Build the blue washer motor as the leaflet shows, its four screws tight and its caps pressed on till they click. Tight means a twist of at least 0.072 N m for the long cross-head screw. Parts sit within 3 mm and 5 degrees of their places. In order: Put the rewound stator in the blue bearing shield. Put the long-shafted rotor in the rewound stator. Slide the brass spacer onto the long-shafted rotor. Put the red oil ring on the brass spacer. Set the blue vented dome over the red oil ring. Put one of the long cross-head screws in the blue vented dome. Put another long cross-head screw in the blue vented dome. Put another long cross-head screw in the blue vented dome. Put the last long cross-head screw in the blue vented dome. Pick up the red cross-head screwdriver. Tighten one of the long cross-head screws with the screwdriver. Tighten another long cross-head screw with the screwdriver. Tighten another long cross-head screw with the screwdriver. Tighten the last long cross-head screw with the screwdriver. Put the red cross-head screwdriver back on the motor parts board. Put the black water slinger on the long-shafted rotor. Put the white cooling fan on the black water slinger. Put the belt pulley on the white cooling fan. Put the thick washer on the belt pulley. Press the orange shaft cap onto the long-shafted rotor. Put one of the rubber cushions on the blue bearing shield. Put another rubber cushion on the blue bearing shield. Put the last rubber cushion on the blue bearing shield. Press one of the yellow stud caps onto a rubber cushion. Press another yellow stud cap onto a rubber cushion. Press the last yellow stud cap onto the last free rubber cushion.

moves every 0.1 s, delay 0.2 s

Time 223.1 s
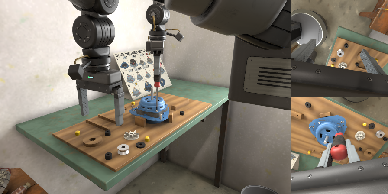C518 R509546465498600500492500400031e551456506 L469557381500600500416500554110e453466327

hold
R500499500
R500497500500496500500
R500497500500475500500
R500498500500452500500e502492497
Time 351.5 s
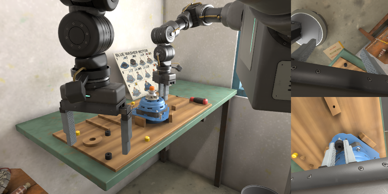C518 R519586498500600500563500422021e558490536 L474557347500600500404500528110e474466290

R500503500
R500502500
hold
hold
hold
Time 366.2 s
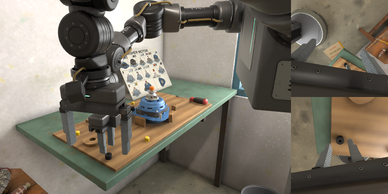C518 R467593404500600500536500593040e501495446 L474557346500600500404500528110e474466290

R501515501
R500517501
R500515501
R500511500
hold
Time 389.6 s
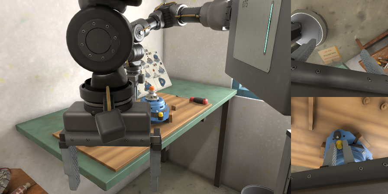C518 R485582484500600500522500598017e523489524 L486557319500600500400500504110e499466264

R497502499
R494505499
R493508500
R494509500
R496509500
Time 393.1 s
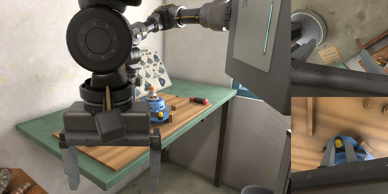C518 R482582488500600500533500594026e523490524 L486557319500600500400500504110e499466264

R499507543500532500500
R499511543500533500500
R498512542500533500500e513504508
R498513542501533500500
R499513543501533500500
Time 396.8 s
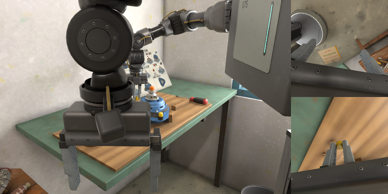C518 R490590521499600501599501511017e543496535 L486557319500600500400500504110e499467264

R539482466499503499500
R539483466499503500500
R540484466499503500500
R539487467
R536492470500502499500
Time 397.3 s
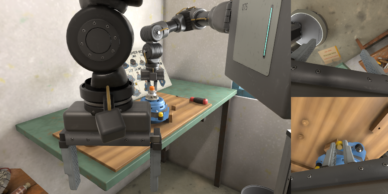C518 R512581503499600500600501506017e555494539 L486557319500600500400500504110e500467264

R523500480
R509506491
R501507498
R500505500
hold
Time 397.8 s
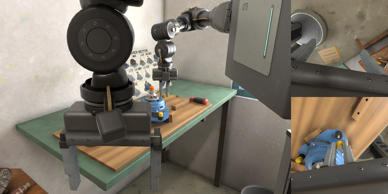C518 R519581496500600500600500505017e556494539 L486557319500600500400500504110e500467264

hold
hold
R500500500
hold
hold
R500503503
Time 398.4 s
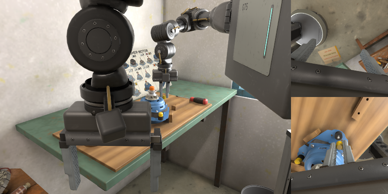C518 R520582496500600500600500505017e556495539 L486557319500600500400500504110e500467264

R500506506
R499509507
R499509505
R500508503
R500507501
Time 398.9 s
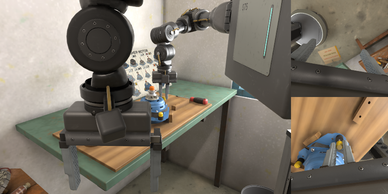C518 R519585498500600500600500505017e557496540 L486557319500600500400500504110e500467264

R500505500
R500504500
hold
hold
hold
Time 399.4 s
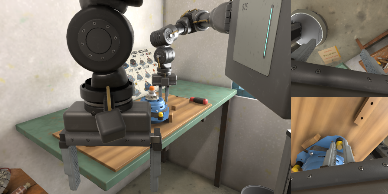C518 R519587498500600500600500505017e557496540 L486557319500600500400500504110e500467264

R501502500
R500505500
R500506500
R500506500
hold
hold
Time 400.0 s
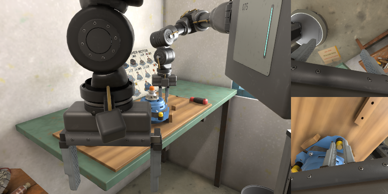C518 R519588498499600500600501505017e557497540 L486557319500600500400500504110e500467264

R501503500
R501501501
R501500501
R500499500
hold
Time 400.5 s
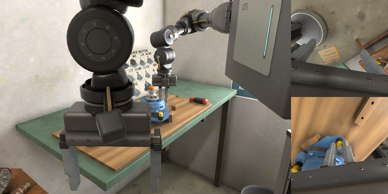C518 R519588498499600500600501505017e558497540 L486557319500600500400500504110e500467264

R500498500
hold
hold
R500498500500500500514
R501498500500500500508
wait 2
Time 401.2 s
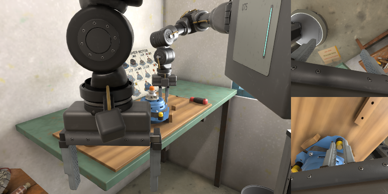C518 R519588498499600500600501505017e557497540 L486557319500600500400500504110e500467264

R500500500
hold
R500495500
R500486500
R500473500
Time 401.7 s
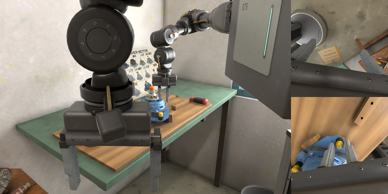C518 R519587498500600500600500505025e558496540 L486557319500600500400500504110e500467264

R500461500
R500457500500500500535e504480501 Le500500501
R500462500e503474499
R500468500e501471497
R500470500e501474497
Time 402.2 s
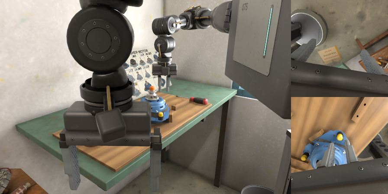C518 R519571498499600500600501505027e560489540 L486557319500600500400500504110e500467264

R500474500500500499500e502476498
R501479500e502482498
R501487500e501488498
hold
hold
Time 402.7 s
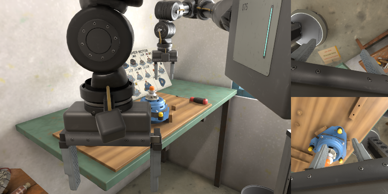C518 R519558498500600500600500505060e562478539 L486557319500600500400500504110e500467264

hold
hold
hold
hold
hold
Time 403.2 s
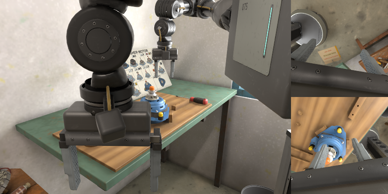C518 R519558498500600500600500505060e562478539 L486557319500600500400500504110e500467264

hold
hold
hold
hold
hold
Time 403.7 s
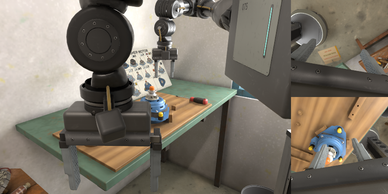C518 R519558498500600500600500505060e562478539 L486557319500600500400500504110e500467264

done
